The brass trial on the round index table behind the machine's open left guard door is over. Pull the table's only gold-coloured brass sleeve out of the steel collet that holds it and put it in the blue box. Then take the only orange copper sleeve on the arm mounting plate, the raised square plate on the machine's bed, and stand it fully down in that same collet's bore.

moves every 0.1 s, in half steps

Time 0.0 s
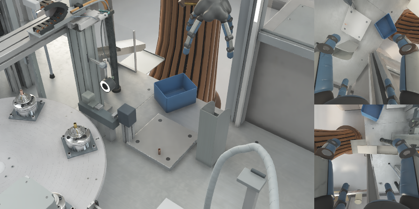C542 R470690670500600500400500493195t500390679i609500679m500609679r391500679e551652728 L549706564498600500439499579195t500610679i610500679m500390679r390500679e483634644

R499498504 L499498504
R499500504
R499504504
R501508502e498508494 L501496504e501504496
R501512504e498514494 Le498508494
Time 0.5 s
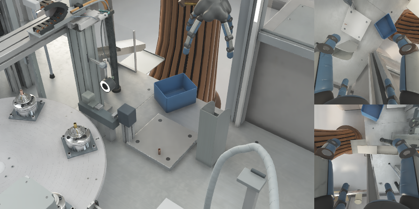C542 R470691670500600500400500493195t500390679i609500679m500609679r391500679e551653728 L549706564497600500439499579195t500610679i610500679m500390679r390500679e483634644

R499516504e498520494 L499496502e498512494
R499520502e496522495 L499496502e498512494
R499524502e496524495 Le498514494
R499526504e498528494 Le498516492
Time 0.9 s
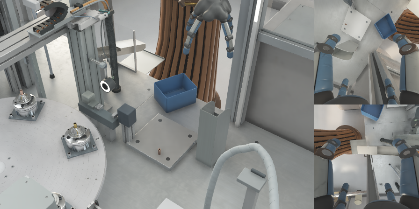C542 R470696670500600500400500493195t500390679i609500679m500609679r391500679e551658728 L549706564498600500439499579195t500610679i610500679m500390679r390500679e482637643

R499530504e498532494 Le497518490
R499534504e498534494 Le497518490
R501536504e498536494 Le497520490
R501538504e498540494 Le497522490
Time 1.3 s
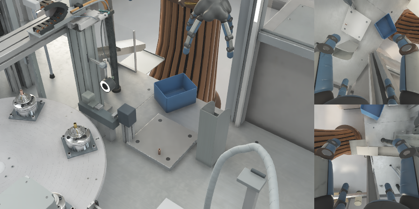C542 R470703670500600500400500493195t500390679i609500679m500609679r391500679e551665728 L549706564497600500439499579195t500610679i610500679m500390679r390500679e481641642

R499540504e496542495 Le497522490
R499540504e496540495 Le497520490
R499542504e497540497 Le497520490
R501544502e497540497 Le497522490
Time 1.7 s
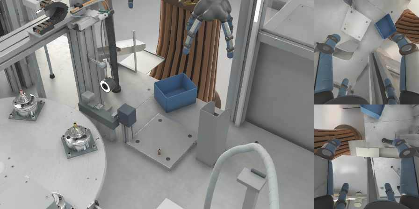C542 R470713670500600500400500493195t500390679i609500679m500609679r391500679e551674728 L549706564497600500439499579195t500610679i610500679m500390679r390500679e480645641

R499544502e497542497 Le499522490
R499542504e497540497 Le499522490
R499540504e499540496 Le499520490
R501540504e499540496 Le499520490
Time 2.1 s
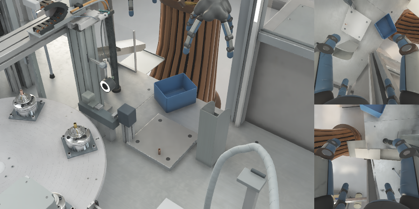C542 R470722670500600500400500493195t500390679i609500679m500609679r391500679e551683729 L549706564497600500439499579195t500610679i610500679m500390679r390500679e479650639

R499540504e498540494 Le499520490
R499538504e498540494 Le499520490
R499536504e498540492 Le499520490
R501532502e498540492 Le499520490
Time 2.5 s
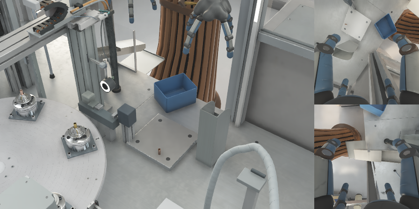C542 R470731670500600500400500493195t500390679i609500679m500609679r391500679e551692729 L549706564497600499439499579195t500610679i610500679m500390679r390500679e479654638

R501530502e497538490 Le499520490
R499526504e498530492 Le500516492
R499522504e496524495 Le500512494
R501520502e497518497 Le501510496
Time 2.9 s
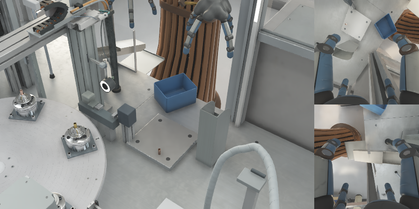C542 R470737670500600500400500493195t500390679i609500679m500609679r391500679e551699728 L549706564497600500439499579195t500610679i610500679m500390679r390500679e479658636

R501518502e497516497 L499500504e501510496
R499512502e498512494 Le501508496
R499506504e498508494
hold
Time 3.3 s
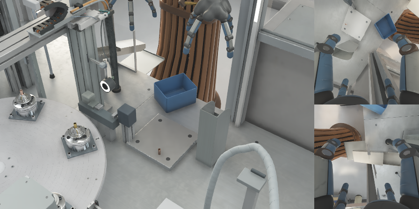C542 R470740670500600500400500493195t500390679i609500679m500609679r391500679e551702728 L549706564497600500439499579195t500610679i610500679m500390679r390500679e479659636

hold
hold
Lt500500499i496500500r504500500
Lt500477507i485500505r515500505
Li485500504r515500504
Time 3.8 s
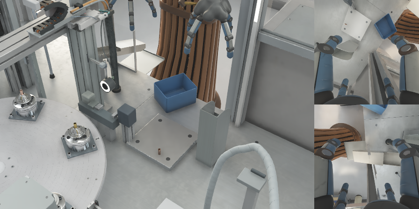C542 R470740670500600500400500493195t500390679i609500679m500609679r391500679e551702728 L549706564497600500439499579188t500598683i601500681m500390679r399500681e479659636

Lt500476506i485500504r515500504
Lt500474503i484500503r516500503
Lt500471500i484500502r516500502
Lt500470498i484500502r516500502
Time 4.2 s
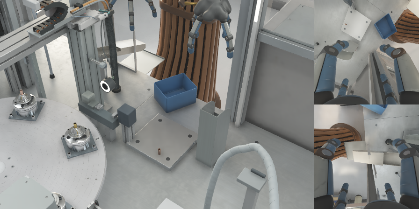C542 R470740670500600500400500493195t500390679i609500679m500609679r391500679e551702728 L549706564497600500439499579153t500563687i582500685m500390679r418500685e479659636

Lt500470494i484500501r516500501
Lt500471491i484500500r516500500
Lt500472489i484500500r516500500
Lt500475488i486500499r514500499
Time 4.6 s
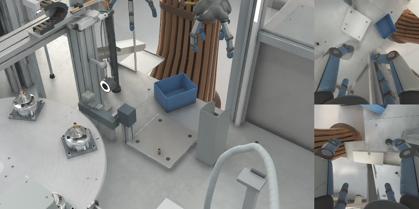C542 R470740670500600500400500493195t500390679i609500679m500609679r391500679e551702728 L549706564497600500439499579116t500526676i563500685m500390679r437500685e479659636

Lt500481491i487500499r513500499
Lt500484493i488500499r512500499
Lt500486494i490500499r510500499
R499500502 Lt500486494i490500500r510500500
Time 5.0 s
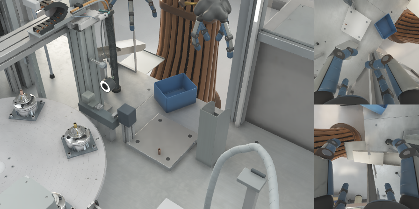C542 R470740670500600500400500493195t500390679i609500679m500609679r391500679e551702728 L549706564497600500439499579094t500504666i549500684m500390679r451500684e479659636

L500496506t500486493i490500500r510500500
Lt500486492i490500499r510500499
Lt500486490i489500498r511500498
L499498504t500484483i489500498r511500498
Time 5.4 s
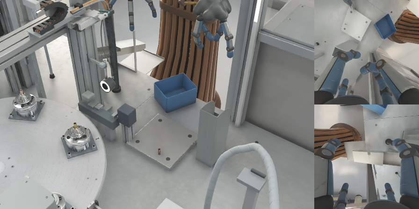C542 R470740670500600500400500493195t500390679i609500679m500609679r391500679e551702728 L549706564497600500439499579076t500486655i537500683m500390679r463500683e478659636

Lt500484483i489500498r511500498
L496498499t500487485i490500498r510500498e496490501
L485496492498504501500t500493490i489500497r511500497e490468503
L467496480497508503500t500497494i491500497r509500497e483436505
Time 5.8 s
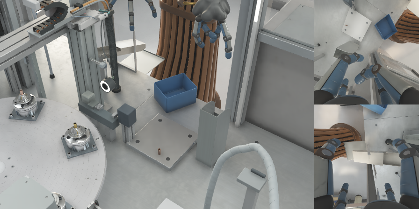C542 R470740670500600500400500493195t500390679i609500679m500609679r391500679e551702728 L546706562497600499440499580060t500470636i524500680m500390679r476500680e477656636

L446494463497512503500t500499495e481428507
L428492450494516502500t500499495e491456505
L417494442492518502500t500499495e495486505
L411494442491520505500e495492505
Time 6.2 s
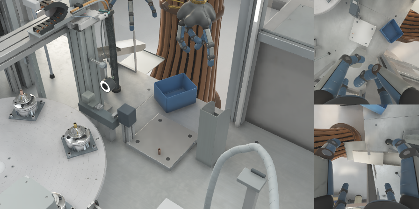C542 R470740670500600500400500493195t500390679i609500679m500609679r391500679e551702728 L530705550494600496451500587059t500469630i520500679m500390679r480500679e475646638

L412494444491522505500t500499499e497492503
L410494446489524505500t500500501e498492501
R501498504 L409494449488528508500
L409494450487530506500t500500501
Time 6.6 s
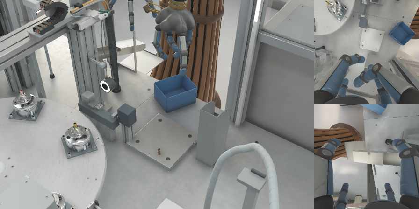C542 R470740670500600500400500493195t500390679i609500679m500609679r391500679e551702728 L510704538489599491469505595059t500468630i520500679m500390679r480500679e474644638

L407494451485530506500
L406498453485532506500e502502499
L407498457483534507500e501496498
L409498463483534505500e502514499
